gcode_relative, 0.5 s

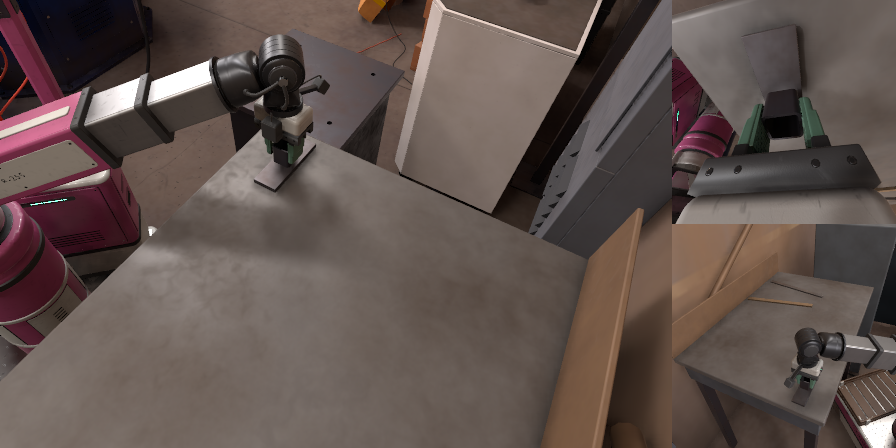R 41 673 45, 1 0 -100, 71 71 0, 38. Camera 665 564 656, -56 21 -80, 26 96 6

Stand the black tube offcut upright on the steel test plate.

G91 G1 X-0.4 Y-0.5 Z-5.0 A0.0 B0.0 C0.0 S69.9
